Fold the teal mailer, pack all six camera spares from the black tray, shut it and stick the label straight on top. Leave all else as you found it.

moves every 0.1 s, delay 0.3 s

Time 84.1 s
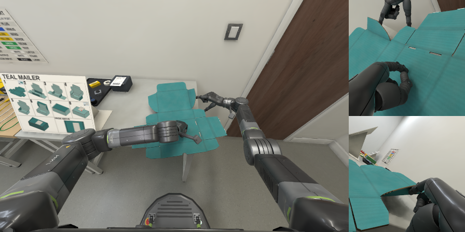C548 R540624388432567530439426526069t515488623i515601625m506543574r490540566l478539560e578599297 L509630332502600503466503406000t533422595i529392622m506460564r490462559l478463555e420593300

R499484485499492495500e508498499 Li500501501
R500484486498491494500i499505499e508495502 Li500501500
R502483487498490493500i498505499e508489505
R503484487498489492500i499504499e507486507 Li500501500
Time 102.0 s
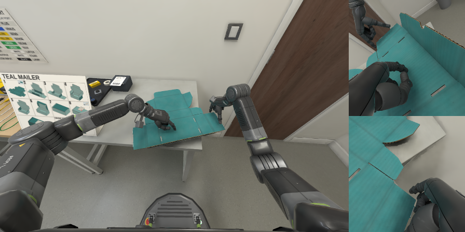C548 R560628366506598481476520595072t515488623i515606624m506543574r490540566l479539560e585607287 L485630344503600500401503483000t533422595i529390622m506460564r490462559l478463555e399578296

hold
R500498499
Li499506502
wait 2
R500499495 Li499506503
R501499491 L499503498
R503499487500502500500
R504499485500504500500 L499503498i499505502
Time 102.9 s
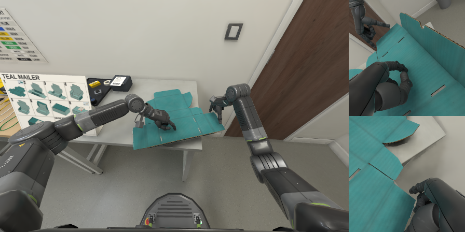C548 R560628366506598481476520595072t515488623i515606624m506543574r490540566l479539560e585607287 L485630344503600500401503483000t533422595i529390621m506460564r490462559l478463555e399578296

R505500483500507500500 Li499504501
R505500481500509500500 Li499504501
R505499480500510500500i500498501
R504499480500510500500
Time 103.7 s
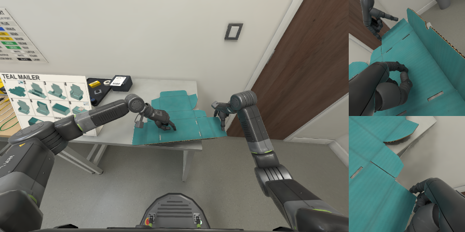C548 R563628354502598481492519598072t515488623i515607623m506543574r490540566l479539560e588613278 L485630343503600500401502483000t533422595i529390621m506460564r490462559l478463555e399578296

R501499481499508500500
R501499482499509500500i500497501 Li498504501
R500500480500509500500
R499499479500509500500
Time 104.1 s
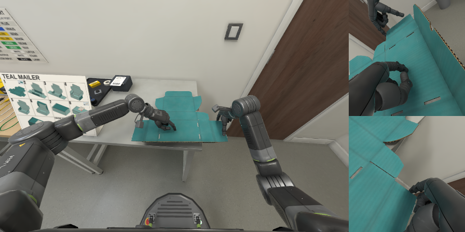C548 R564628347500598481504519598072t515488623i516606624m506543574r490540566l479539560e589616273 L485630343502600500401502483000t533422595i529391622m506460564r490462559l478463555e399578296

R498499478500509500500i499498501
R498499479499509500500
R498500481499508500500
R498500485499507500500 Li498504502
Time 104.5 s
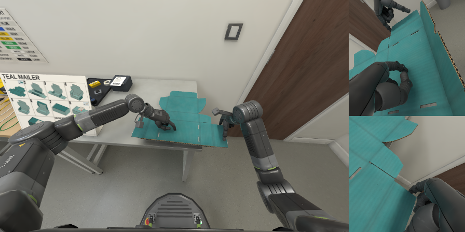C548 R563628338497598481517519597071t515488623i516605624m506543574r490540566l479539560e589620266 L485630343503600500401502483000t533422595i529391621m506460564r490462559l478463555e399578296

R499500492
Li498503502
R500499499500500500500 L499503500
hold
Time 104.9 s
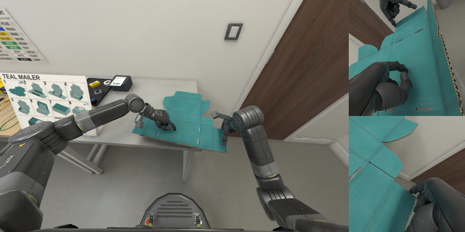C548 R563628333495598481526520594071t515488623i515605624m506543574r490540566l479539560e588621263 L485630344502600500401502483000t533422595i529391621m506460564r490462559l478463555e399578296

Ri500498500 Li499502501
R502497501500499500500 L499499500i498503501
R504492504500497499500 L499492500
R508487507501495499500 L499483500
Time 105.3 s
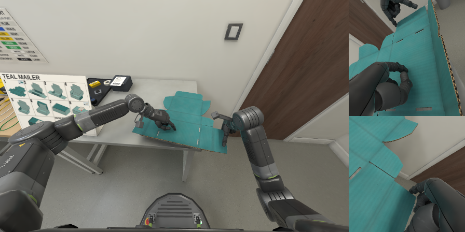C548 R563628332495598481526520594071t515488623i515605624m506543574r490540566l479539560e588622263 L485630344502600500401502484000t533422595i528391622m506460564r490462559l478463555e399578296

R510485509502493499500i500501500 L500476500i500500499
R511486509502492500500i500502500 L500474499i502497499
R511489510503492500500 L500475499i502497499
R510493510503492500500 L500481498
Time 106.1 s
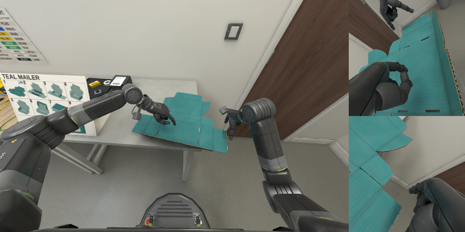C548 R569621339500599485509515598071t515488623i515605624m506543574r490540566l479539560e593617267 L485617343501600500401501483000t533422595i529391622m506460564r490462559l478463555e398573298

R509499512507489501500 L508493493500491500500
R509499512508489501500 L509494492500489500500
R509500513508489501500 L511493491500487500500
R508500513509489501500 L513494489500485500500e502494503
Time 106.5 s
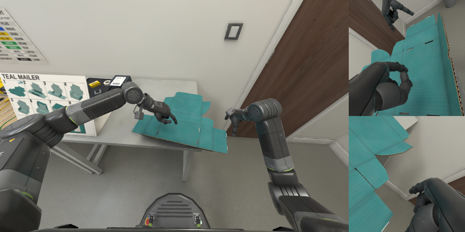C548 R573622344500600492497508600071t515488623i515605624m506543574r490540566l479539560e596616265 L487615342501600500403500476000t533422595i529391622m506460564r490462559l478463555e398572298

R507500513509489501500 L515495488500484500500
R506499513509489501500 L515495487500483500500
R506500513509489501500 L516495486500482500500
R505500514509489501500 L517494486501481500500
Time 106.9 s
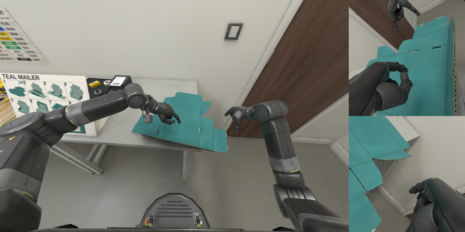C548 R576622350498600505480495598071t515488623i515605624m506543574r490540566l479539560e599616262 L492613338500600500410500456000t533422595i529391622m506460564r490462559l478463555e398570299

R503500514508490501500 L517495486500480500500
R501501515508490502500 L517496486500480500500
R498503516508490504500 L517497486500480500500
R495507517508490507500 L517497486500480500500
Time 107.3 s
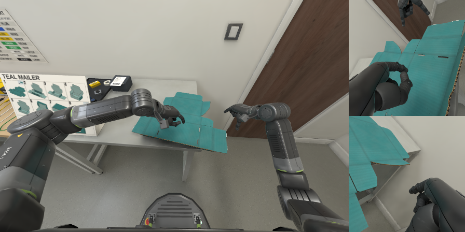C548 R578623356496599514467485593071t515488623i515605624m506543574r490540566l479539560e600615261 L498611334500600500422500437000t533422595i529391622m506460564r490462559l478463555e402570301

R492510517508490509500 L517497487500481500500
R490514518508490511500 L516497487500482500500
R488518520508490513500 L515497487500482500500
R486520520508490515500 L513498488500483500500e529501509
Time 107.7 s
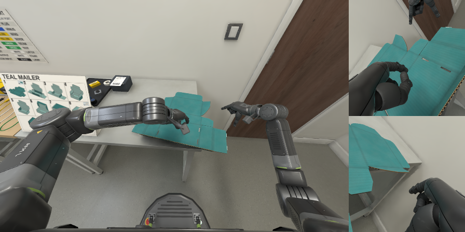C548 R577625363486596523456473586071t515488623i515605624m506543574r490540566l479539560e600615263 L505610329501600500442500418000t533422595i529391622m506460564r490462559l478463555e410573305

R486521520508490515500 L512498489500485500500
R485521519508490515500 L511498490501487500500
R485522518507490515500 L510498491501489500500
R484521517506491515500 L507499493500492500500
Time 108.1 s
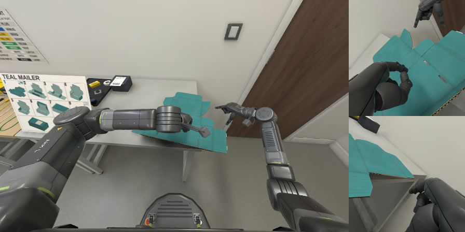C548 R571633372463588530451454574071t515488623i515605624m506543574r490540566l479539560e592617268 L512610324501600500465500406000t533422595i529391622m506460564r490462559l478463555e424574310

R486519516506493514500
R486517513505494512500
R488514510504495509500
R491509506502496506500
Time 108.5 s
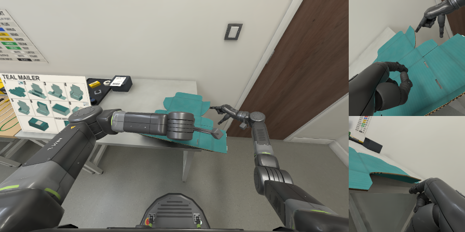C548 R564641380442575531454438563071t515488623i515605624m506543574r490540566l479539560e584613280 L515609322501600500476501403000t533422595i529391622m506460564r490462559l478463555e431576311

R496504502
hold
hold
hold
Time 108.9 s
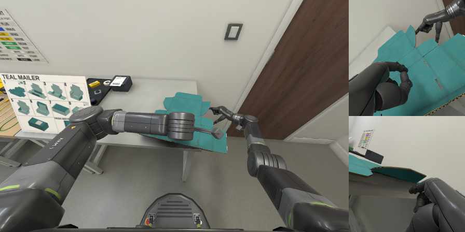C548 R560645383433568530457431559071t515488623i515605624m506543574r490540566l479539560e582607288 L515609322501600500476501403000t533422595i529391622m506460564r490462559l478463555e432576311

hold
Lt500506508i499500500m500501504r500500501
Lt497528524i496501501m500500522r500505511l501502503
Lt491555530i494503502m499474552r499491545l501503525
Lt486571521i494505503m498441554r497454561l498480549
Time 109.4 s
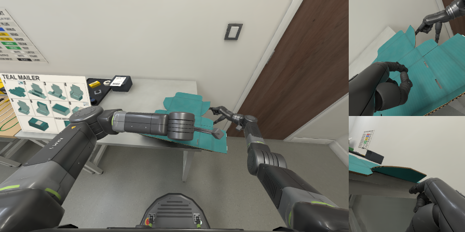C548 R561646383433568530457431559071t515488623i515605624m506543574r490540566l479539560e582606289 L515609322501600500476501403000t533422595i529391622m506460564r490462559l478463555e431576311

Lt486560507i496503502m499443535r498429546l493440545
Lt490539497m500464509r499440517l493433521
Lm500481500l498458499
Lr500491498l499484494
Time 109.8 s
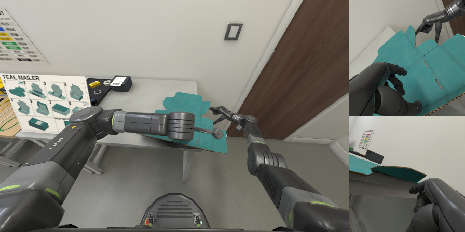C548 R561646383433568530457432559071t515488623i515605624m506543574r490540566l479539560e582606289 L515609322501600500476501403062t522485627i522394624m504423623r488439617l477457596e431576311

Ll500493496
L499500499
L499507499
L499516499l500500501
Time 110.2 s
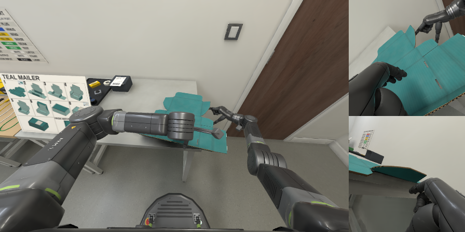C548 R561646383433568530457432559071t515488623i515605624m506543574r490540566l479539560e582606289 L515609322501600500476501403096t515512623i521396625m504394626r488394622l472398604e431576311

L499523499l500500501
L499524499
L499525499
L499524500l500499500e498509496
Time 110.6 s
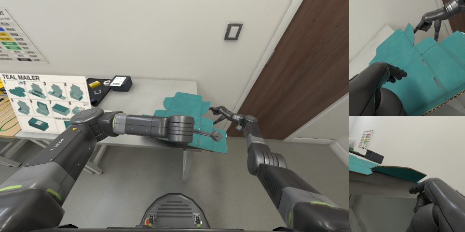C548 R561646383433568530457432559071t515488623i515605624m506543574r490540566l479539560e582606289 L515614322501600500476500403096t515512623i521396625m504394626r488394621l472395602e431577310

L499522500
L499518499
L499513499
L499510499
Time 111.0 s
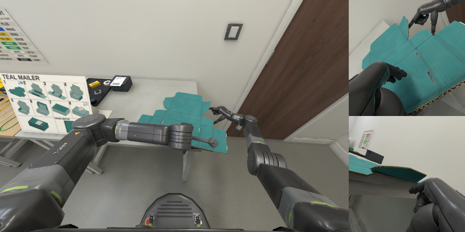C548 R561646383433568530457432559071t515488623i515605624m506543574r490540566l479539560e582606289 L515624322500600500476500403096t515512623i521396625m504394626r488394621l472395602e430582308

L499507499
R499499500 L499508499
hold
hold
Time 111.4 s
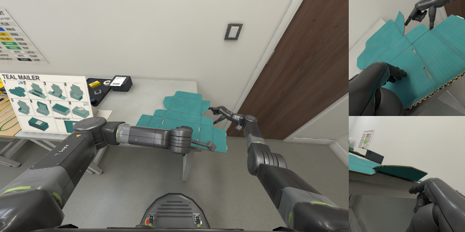C548 R561646383433568530457432559071t515488623i515605624m506543574r490540566l479539560e582606289 L516628322501600501476502403096t515513623i521396625m504393625r488394621l472397603e430585307

hold
R492499502 Lm501501500
R485499504
R479500505 Lt500497501
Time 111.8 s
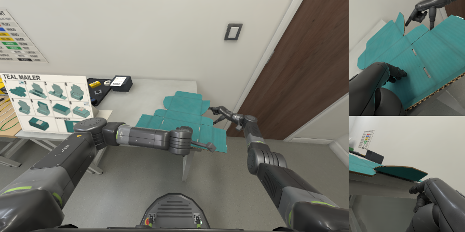C548 R561645383433568530457431559071t515488623i515605624m506543574r490540566l479539560e582606290 L516629323501600502476503403096t515514622i521396625m504393625r488394621l472397603e430585308

R479499505 Lm501502501
R481499504 Lt501496501
R486497503
R492493502501500500500 Lm501502502
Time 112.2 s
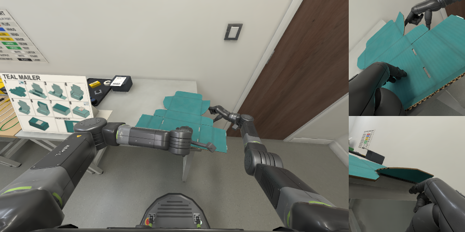C548 R555645385433568530457432559071t515488623i515605624m506543574r490540566l479539560e580607290 L516629322501600502476502403096t515514622i521396625m504393624r488394621l472397603e430585308

R497487501503499500500 Lt500498501m501502502
R500480499504499499500
R500475498505498499500
R499474498507497499500
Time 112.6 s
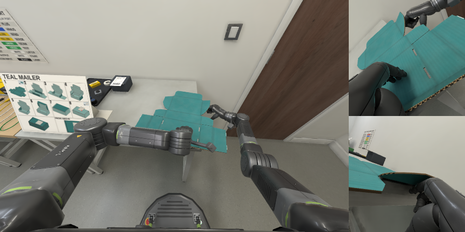C548 R550643386433567531457431557071t515488623i515605624m506543574r490540566l479539560e577609289 L516629323501600503476503403096t516512623i521396625m504394625r488394621l472397603e430585307

R498474497509496499500
R497477496510495499500
R496478494511494499500i501502499
R495479492509493499500 Lt500496501
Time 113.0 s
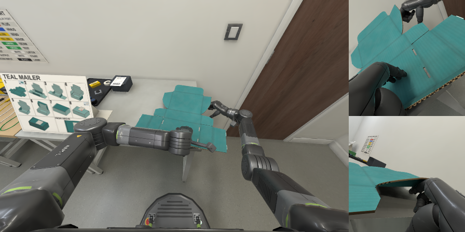C548 R550635385433566534454427551071t515488623i515604624m506543574r490540566l479539560e577611287 L516629323501600503476503403096t515513623i521396625m504393625r488394621l472397603e430585308

R494479490507493498500 Lm501503501
R494480487504493497500i502503499
R493481484503493496500
R493481481502493495500i502503500 Lt500499500m502503502
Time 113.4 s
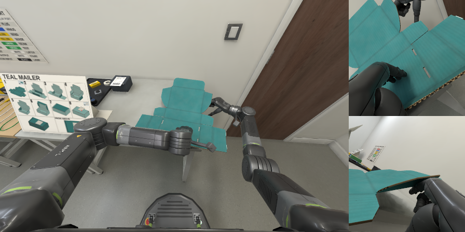C548 R549626383431563537449422537071t515488623i514604624m506543574r490540566l479539560e578611286 L516629323501600503477503403096t515511623i521396625m504393625r488394621l472397603e430585307

R493483480501494495500 L499506498497500501500t500500499
R494486481501495495500i503502500
R495490485501496496500
R497495491i503500500
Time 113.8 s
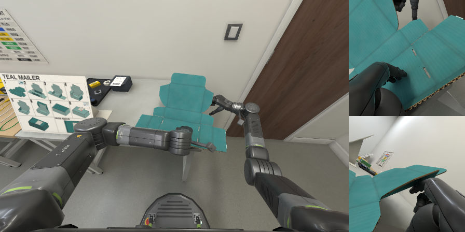C548 R547618375432565533442424529072t515488623i514607623m506543574r490540566l479539560e580613282 L516629323501600503477503403096t515510623i521396625m504393625r488394621l472397603e430585307

R498498496500498499500i502499500 Lt500502500
Ri502499500
Ri501499500 Lm502503501
Ri501498501
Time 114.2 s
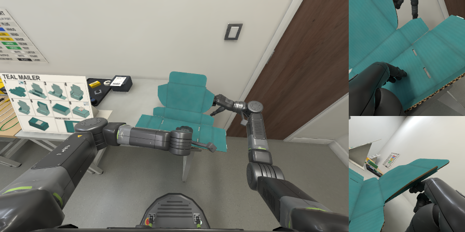C548 R546616371433567531438426527072t515488623i516606623m506543574r490540566l479539560e581614280 L516629323501600504477504403096t515510623i521396625m504394625r488394621l472397603e430585307

Ri501497501
Ri501496501
R499499500i501496501
Ri501496501
Ri501496501
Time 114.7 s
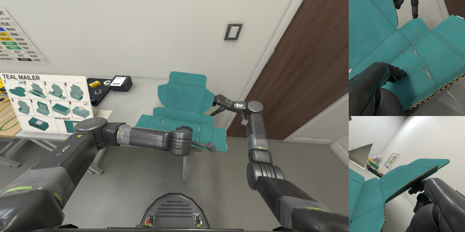C548 R546616371433567530438426527070t515488623i516601624m506543574r490540566l479539560e581614281 L516629323501600504477504403096t515512623i521396625m504394625r488394621l472397603e430585307

Ri501497501 Lt499499500
Ri501497501 Lt499498500
Lt500498500
Ri501498501 Lt500497501
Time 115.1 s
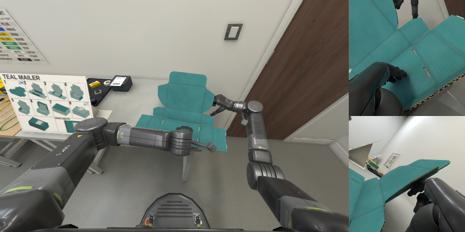C548 R546616371433567530438426527067t515488623i516596626m506543574r490540566l479539560e581614281 L516629323501600504477504403096t515512623i521396625m504394625r488394621l472397603e430585307

Lt501497501
hold
Ri500501500
hold
Ri500502499
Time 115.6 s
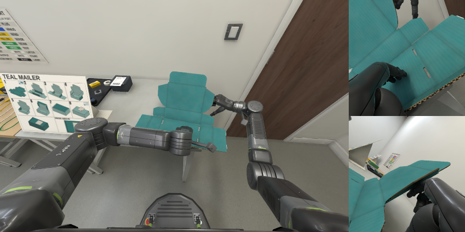C548 R546616371433567530438426527066t515488623i516594627m506543574r490540566l479539560e581614281 L516629323501600503477504403096t515508623i521396625m504393625r488394621l472397603e430585307

Ri500503499
Ri501504499
Ri501505499
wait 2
Ri500504499
hold
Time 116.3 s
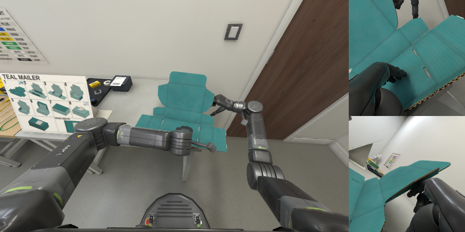C548 R546616371433567530438426527067t515488623i516596626m506543574r490540566l479539560e581614281 L516629323501600503477504403096t516507624i521396625m504393625r488394621l472397603e430585307

Lm501503502
hold
hold
hold
Ri501502500
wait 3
Lm502503501
hold
Ri501502499
hold
Ri501503499
hold
hold
Ri501502500
Lt500501500
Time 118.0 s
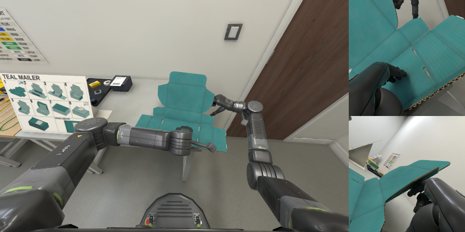C548 R546616371433567530438426526068t515488623i515598626m506543574r490540566l479539560e581614281 L516629323501600503477504403096t516508624i521396625m504394625r488394621l472397603e430585307

Ri500501500
Lm502503502
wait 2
R498495495499498496500i501501500
R497491489498496492500
R496487483496494489500
R494487480495493488500
R494488480495494487500
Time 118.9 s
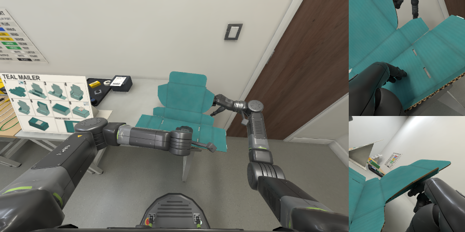C548 R546614369435571528434429526067t515488623i515597626m506543574r490540566l479539560e583614280 L516629323501600504477504403096t516508624i521396625m504394626r488394621l472397603e430585307

R494489479496495487500i502502499
R494493479496497487500
R494496479496498488500i501503499
R493498478496499488500 Lm501503501
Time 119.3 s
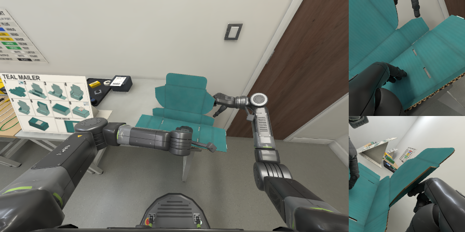C548 R545611362445581519423441525067t515488623i515597626m506543574r490540566l479539560e586612280 L516629323501600504477504403096t516508624i521396625m504394626r488394621l472397603e430585307

R494498478496500488500i501501500
R494498478496500488500i501499500
R494498479497500489500i501498501
R493502479497500490500
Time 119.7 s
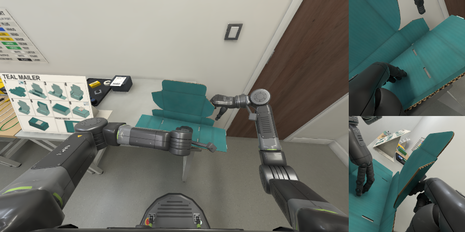C548 R544609353460591513413458526069t515488623i516600625m506543574r490540566l479539560e591612278 L516629323501600504477504403096t516508624i521396625m504393625r488394621l472397603e430585307

R492506479497499491500i500497501
R493509481497499492500i500496501
R494509485498500493500
R496507491i501497501
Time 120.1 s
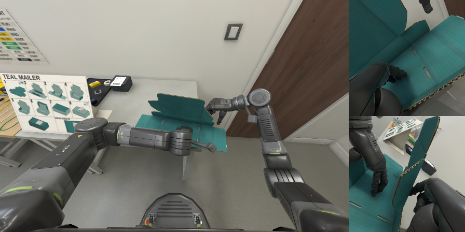C548 R542610344474596510408472528068t515488623i516599625m506543574r490540566l479539560e594611275 L516629323501600503477504403096t516508624i521396625m504393625r488394621l472397603e430585308

Lt499500499m502504501
hold
Lt500499500
R499500500 Lt500500501
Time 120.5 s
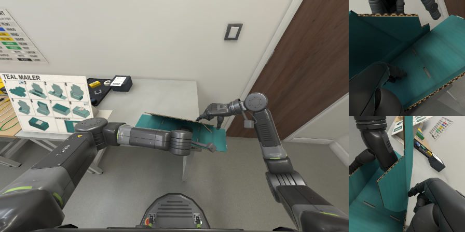C548 R541613340479598508407478529067t515488623i515597626m506543574r490540566l479539560e595612273 L516629323501600503477504403096t516508623i521396625m504393625r488394621l472397603e430585308

Ri501499500 Lt501500500
Lt500499500
Lm501504502
Ri501500500
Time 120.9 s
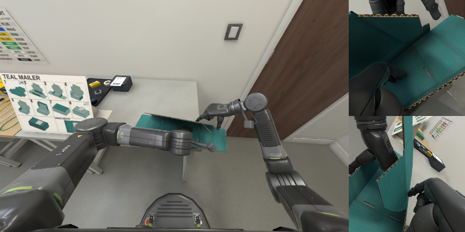C548 R541613340479597508407478528067t515488623i516597626m506543574r490540566l479539560e595612273 L516629323501600503477503403096t515509623i521396625m504393625r488394621l472397603e430585308

Lm501504502
Ri500499500
hold
Lt501501500m501505502
Lt500503500
Ri500498501 Lt500504500
Ri501498501 Lt500503500
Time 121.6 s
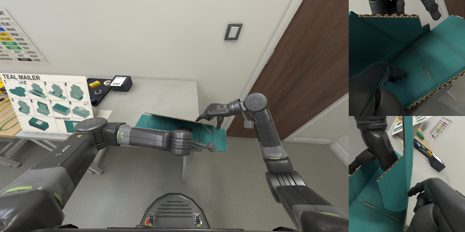C548 R540613340479598508407478528067t515488623i515597626m506543574r490540566l479539560e595612273 L516629323501600503477504403096t515507623i521396625m504393625r488394621l472397603e430585308

Lt500502500
hold
hold
hold
Lt500498501
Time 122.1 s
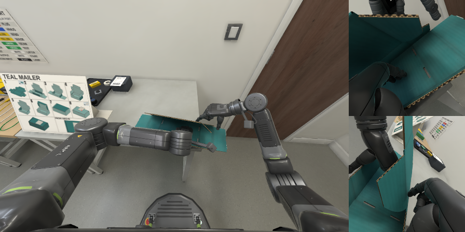C548 R540613340479597508407478528067t515488623i515597626m506543574r490540566l479539560e595612273 L516629323501600503477504403096t515513623i521396625m504393625r488394621l472397603e430585308

Ri500499500 Lm502506502
hold
Ri501500500 Lt500498500
Ri501500500
Lt500499500
Lt500501500
hold
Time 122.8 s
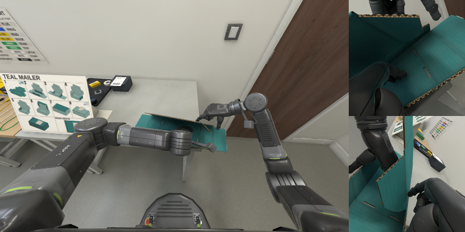C548 R540613340479598508407478528067t515488623i515597626m506543574r490540566l479539560e595612273 L516629323501600503477504403096t515512623i521396625m504393625r488394621l472397603e430585308

Lt500501500m501505501
R499503502499499497500
R498507504498498494500
R498511506497497492500i500499500
R498512506497497490500
R498512506497496488500i500498501
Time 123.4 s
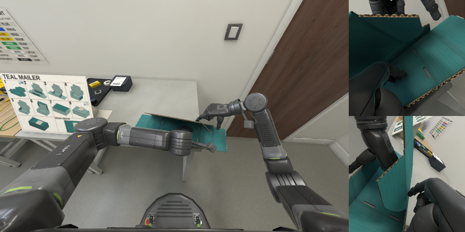C548 R540613340480598508406479528067t515488623i516597626m506543574r490540566l479539560e595612274 L516629323501600504477504403096t515513623i521396625m504394625r488394621l472397603e430585308

R498511504497496488500
R498510502497497489500i501497501
R498510499498499491500 Lt500499500
Ri500497500
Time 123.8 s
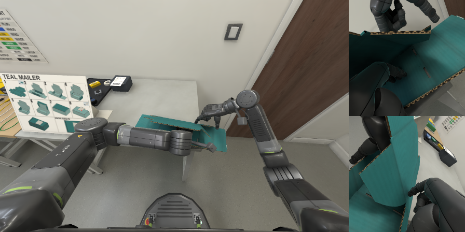C548 R540618343495600503403494524068t515488623i515598626m506543574r490540566l479539560e594608280 L516629323501600503477504403096t515513623i521396625m504393625r488394621l472397603e430585307

Ri500498500 Lm501507502
Lt500501500
hold
Ri500497501 Lm502508502
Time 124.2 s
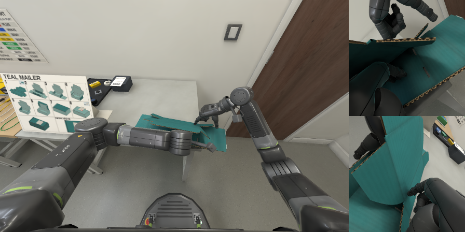C548 R540618343501600502402501522068t515488623i516598626m506543574r490540566l479539560e593607282 L516629323501600504477504403096t515512623i521396625m504392625r488394621l472397603e430586308

hold
Ri500496501
Lt500499500m502509502
hold
hold
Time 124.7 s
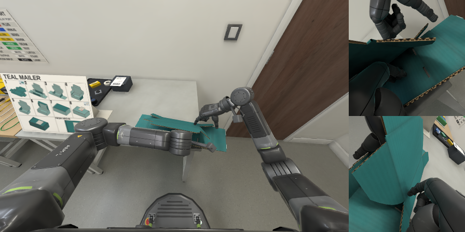C548 R540618343500600502402500522068t515488623i516598626m506543574r490540566l479539560e593608282 L516629323501600504477504403096t515513623i521396625m504392625r488394621l472397603e430586308

Lm502510503
hold
hold
Lm501510502
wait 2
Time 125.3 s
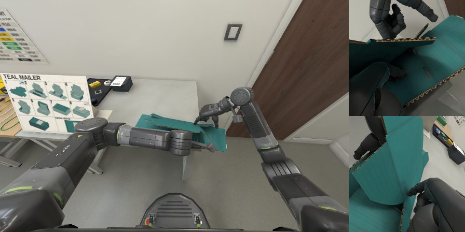C548 R540618343500600502402500522067t515488623i516598626m506543574r490540566l479539560e593607282 L516629323501600504477504403096t515512623i521396625m504393625r488394621l472397603e430585308

hold
Lm501510502
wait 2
Lm501511502
hold
Ri500496501
R500509501
R502506506499501498500
R504503511499501500500
R506502516500502503500 Lm502511501
R507502518501502504500i497497500
R508500516502503505500i499500500
R509500514502503505500 Lm501509502
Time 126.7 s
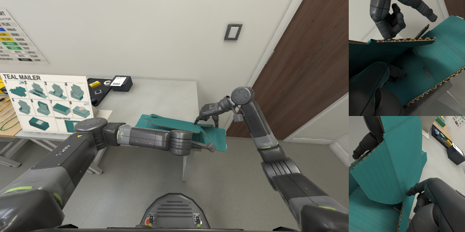C548 R541618344499600502402498522067t515488623i517597626m506543574r490540566l479539560e593607283 L516629323501600504477504403096t515512623i521396625m504393625r488394621l472397603e430585308

R511503513502504505500i500501500
R511506512502503505500i501501500 Lm501508502
R513508510501503504500
R513508507501502503500i501506499
